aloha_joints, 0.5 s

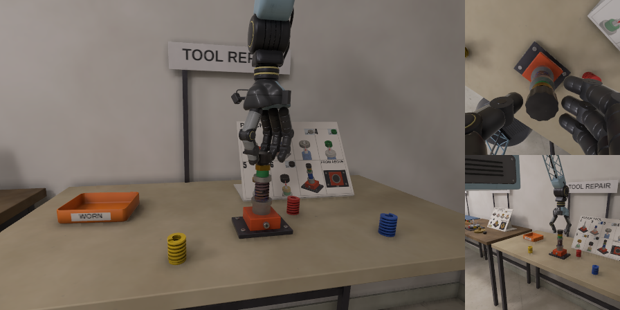R joints -37 63 -11 88 19 31 51, 692 360 1020, 0 0 -100, 81 -59 0, 53, tips 0 -39 176, 30 36 178, 0 37 178, -30 36 178. Torso joints 848. Camera 90 371 1124, 98 11 -18, 11 -99 1
[-0.645, 1.107, -0.186, 1.533, 0.335, 0.534, 0.898, 0.35, 0.000, -0.039, 0.176, 0.030, 0.036, 0.178, 0.000, 0.037, 0.178, -0.030, 0.036, 0.178, 0.848]

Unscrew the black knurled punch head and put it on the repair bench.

[-0.798, 1.148, -0.406, 1.534, 0.678, 0.602, 1.707, 0.34, 0.000, -0.039, 0.176, 0.030, 0.037, 0.178, 0.000, 0.037, 0.178, -0.030, 0.036, 0.178, 0.848]
